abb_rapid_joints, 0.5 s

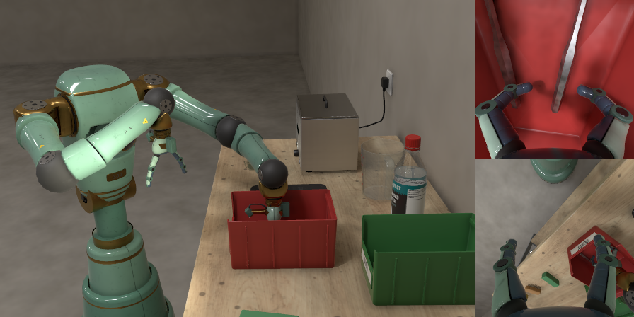R joints 83 19 -63 105 86 -115 -8, 357 -14 1094, 0 0 -100, 0 100 0, 83, tips 0 -50 96, 0 49 97. L joints 73 23 -71 51 71 -81 -20, 531 153 918, 7 -7 -100, -70 71 -10, 45, tips 0 28 85, 0 -28 86. Torso joints 430. Camera 1273 -592 1562, -70 61 -38, 67 74 -5
T_ROB_R: MoveAbsJ [83.3,19.4,-62.8,104.7,86.4,-115.4,-7.8], vmax, fine, tool0;
T_ROB_R: g_MoveTo 83.2;
T_ROB_R: Set_thumb [0.0,-49.5,96.5];
T_ROB_R: Set_index [0.0,49.0,96.9];
T_ROB_L: MoveAbsJ [73.0,23.2,-70.8,51.5,70.9,-81.4,-19.6], vmax, fine, tool0;
T_ROB_L: g_MoveTo 45.0;
T_ROB_L: Set_thumb [0.0,28.4,85.3];
T_ROB_L: Set_index [0.0,-27.6,86.0];
Set_torso [429.9];

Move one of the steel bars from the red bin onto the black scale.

T_ROB_L: MoveAbsJ [74.7,19.3,-72.7,45.0,70.0,-85.3,-21.3], vmax, fine, tool0;
T_ROB_L: g_MoveTo 26.9;
T_ROB_L: Set_thumb [0.0,20.5,84.1];
T_ROB_L: Set_index [0.0,-17.7,83.8];
